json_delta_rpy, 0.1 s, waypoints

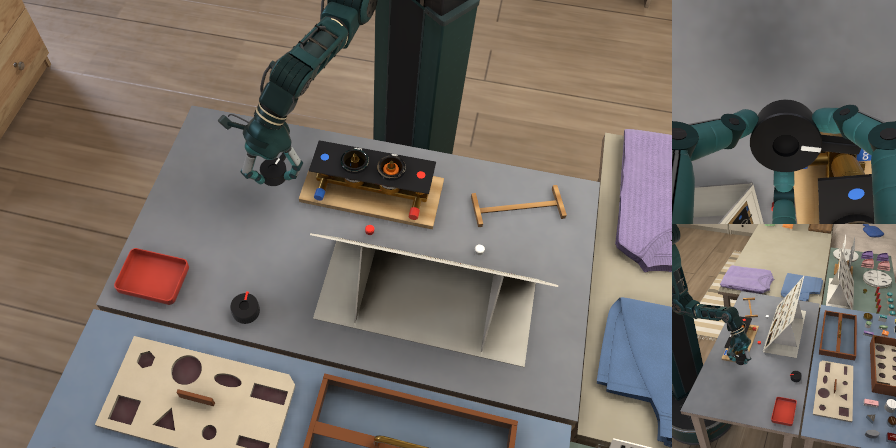R 402 120 105, 0 -1 -100, -100 -2 0, 49, tips 0 -32 152, 30 17 152, -28 16 152. Base. Camera 807 928 1321, -30 -43 -85, -79 61 -3

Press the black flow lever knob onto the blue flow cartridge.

{"arm": {"position": {"x": -31.0, "y": 18.6, "z": 18.9}, "rotation": {"roll": 0.1, "pitch": 0.4, "yaw": -0.7}, "grip": 0.23, "thumb": {"thumb_x": 0.0, "thumb_y": 20.0, "thumb_z": -7.6}, "index": {"index_x": -24.3, "index_y": -14.6, "index_z": -10.5}, "middle": {"middle_x": 22.9, "middle_y": -13.4, "middle_z": -10.5}}}
